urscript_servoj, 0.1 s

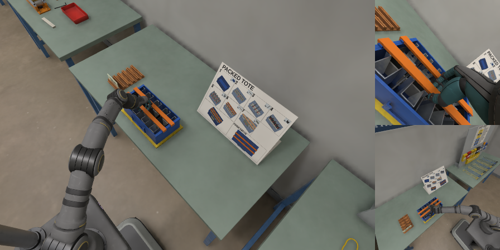R joints -31 56 14 57 131 -47 -117, 588 339 111, 1 -2 -100, 100 0 1, 14, tips 13 25 104, 17 52 105, 4 52 105. Torso joints 586. Base. Camera 287 -280 1031, 36 38 -85, 73 -69 0
servoj([-0.5357, 0.9688, 0.2481, 0.9884, 2.2948, -0.8170, -2.0383])
rq_move(209)
set_thumb([0.013, 0.025, 0.104])
set_index([0.017, 0.052, 0.105])
set_middle([0.004, 0.052, 0.105])
set_torso([0.586])
set_base([0.000, 0.000, 0.0000])

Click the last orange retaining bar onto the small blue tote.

servoj([-0.5354, 0.9721, 0.2465, 0.9908, 2.2920, -0.8121, -2.0341])
rq_move(254)
set_thumb([0.015, 0.045, 0.097])
set_index([0.017, 0.040, 0.100])
set_middle([0.004, 0.044, 0.102])
set_base([0.000, 0.000, 0.0001])
